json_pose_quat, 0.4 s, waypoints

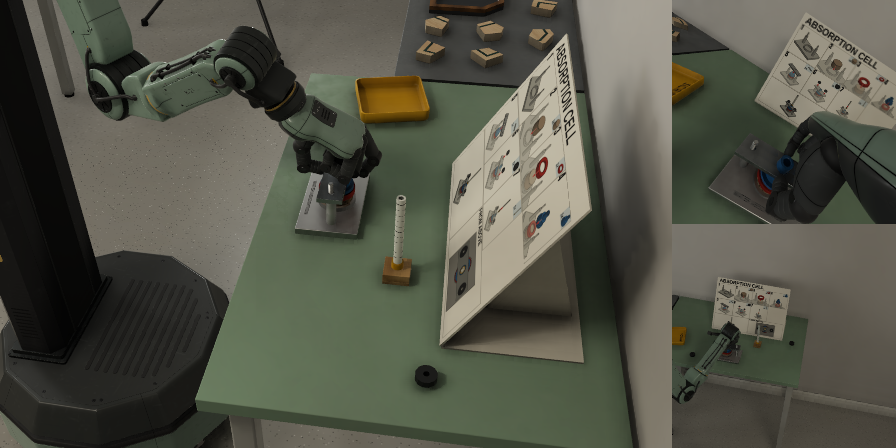R 575 -159 64, -1 11 -99, 100 2 -1, 20, tips 23 29 129, 24 82 131, 8 54 76, -14 51 67. Camera 762 -1165 851, -14 74 -66, 98 18 -1
{"arm": {"position": [0.575, -0.159, 0.064], "rotation": [0.046, -0.701, -0.711, -0.036], "gripper": 0.020, "thumb": [0.023, 0.029, 0.129], "index": [0.024, 0.082, 0.131], "middle": [0.008, 0.054, 0.076], "ring": [-0.014, 0.051, 0.067]}}

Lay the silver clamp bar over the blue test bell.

{"arm": {"position": [0.575, -0.159, 0.072], "gripper": 0.026, "thumb": [0.023, 0.024, 0.130], "index": [0.023, 0.086, 0.131], "middle": [0.008, 0.054, 0.077]}}
